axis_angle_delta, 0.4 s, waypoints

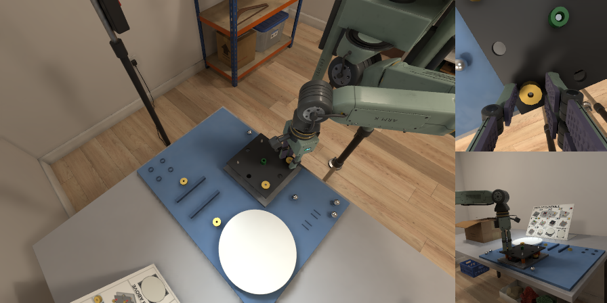R 546 28 88, 0 0 -100, -46 -89 0, 31. Base. Camera 894 138 666, -34 -40 -85, -71 70 -4

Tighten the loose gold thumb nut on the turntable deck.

position: -0.2 0.0 0.0; rotation: 0.00 0.00 1.00 50.1
base: -0.1 0.0 0.0
